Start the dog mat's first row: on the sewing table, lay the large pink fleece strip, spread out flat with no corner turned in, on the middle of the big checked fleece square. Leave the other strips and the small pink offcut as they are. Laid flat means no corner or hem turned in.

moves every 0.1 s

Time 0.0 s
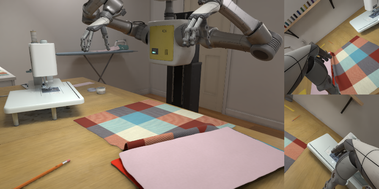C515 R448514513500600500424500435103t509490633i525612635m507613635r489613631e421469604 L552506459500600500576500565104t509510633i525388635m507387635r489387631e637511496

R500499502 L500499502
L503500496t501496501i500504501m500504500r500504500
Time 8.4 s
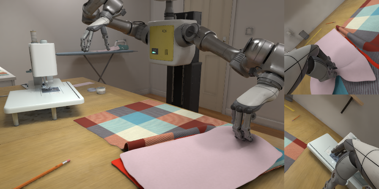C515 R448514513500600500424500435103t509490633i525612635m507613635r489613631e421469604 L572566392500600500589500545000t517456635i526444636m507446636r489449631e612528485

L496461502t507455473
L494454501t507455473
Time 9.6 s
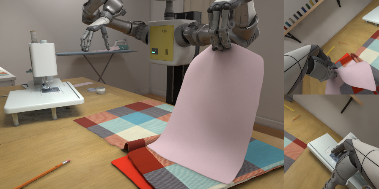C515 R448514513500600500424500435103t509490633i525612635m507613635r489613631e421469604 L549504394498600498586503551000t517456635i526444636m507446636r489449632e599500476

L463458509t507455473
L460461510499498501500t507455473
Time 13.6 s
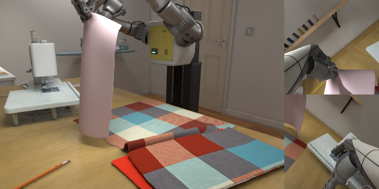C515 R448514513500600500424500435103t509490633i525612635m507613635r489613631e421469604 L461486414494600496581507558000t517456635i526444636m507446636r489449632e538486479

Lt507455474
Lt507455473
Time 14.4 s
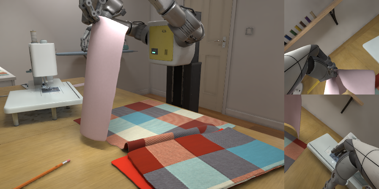C515 R448514513500600500424500435103t509490633i525612635m507613635r489613631e421469604 L467489418499600498582502558000t517456635i526444636m507446636r489449632e543489477

L526512519505500494500t507455474
L528515522506500493500t507455474
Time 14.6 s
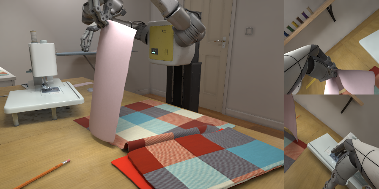C515 R448514513500600500424500435103t509490633i525612635m507613635r489613631e421469604 L473492422503600502581497558000t517456635i526444636m507446636r489449632e547492476

L530519523507500491500t507455474
L533521525507500490500t507455474e526510494
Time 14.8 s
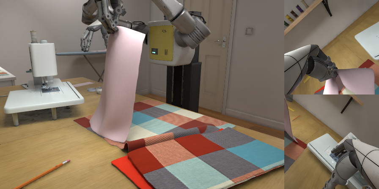C515 R448514513500600500424500435103t509490633i525612635m507613635r489613631e421469604 L479496427509599506581489558000t517456635i526444636m507446636r489449632e552496475

L534523525507500490500t507455474e538501493
Re500503499 L535526526508500491500t507455474e545495494
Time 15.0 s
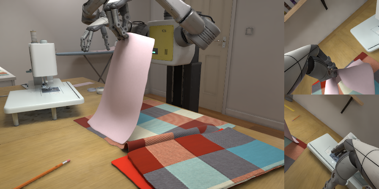C515 R448514513500600500424500435103t509490633i525612635m507613635r489613631e421469604 L487501433516598510580481557000t517456635i526444636m507446636r489449632e561497473

L534528525508500491500t507455474e545491496
L533529524508500490500t507455474e541491499
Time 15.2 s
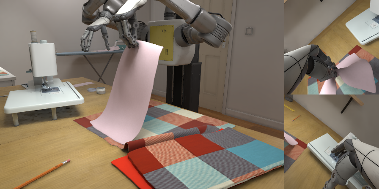C515 R448514513500600500424500435103t509490633i525612635m507613635r489613631e421469604 L494508438523596515578473556000t517456635i526444636m507446636r489449632e572496472

L532531524507500492500t507455474e539494501
L531533524505500495500t507455474e540501503
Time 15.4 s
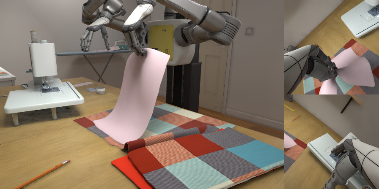C515 R448514513500600500424500435103t509490633i525612635m507613635r489613631e421469604 L501515443528594518577467555000t517456635i526444636m507446636r489449632e581494473

L532533523503500497500t507455474
L532534523t507455474
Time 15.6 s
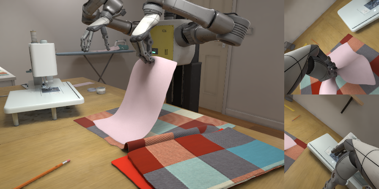C515 R448514513500600500424500435103t509490633i525612635m507613635r489613631e421469604 L508522447530593519576465554000t517456635i526444636m507446636r489449632e590495474

L530535523t507455474
L529536522t507455474
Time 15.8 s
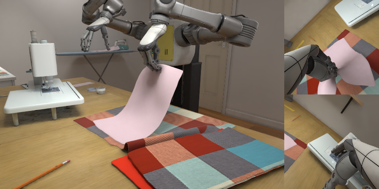C515 R448514513500600500424500435103t509490633i525612635m507613635r489613631e421469604 L513528451530593519576465554000t517456635i526444636m507446636r489449632e599496476

Re501502498 L528537521t507455474e535509511
L526538520501499500500t507455474
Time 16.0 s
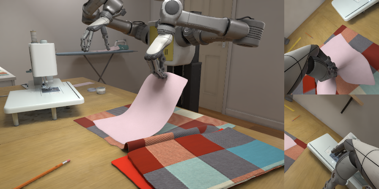C515 R448514513500600500424500435103t509490633i525612635m507613635r489613631e421469604 L520538456530593520576464554000t517456635i526444636m507446636r489449632e608498478

L525540518499499503500t507455474
L524541517497500506500t507455474
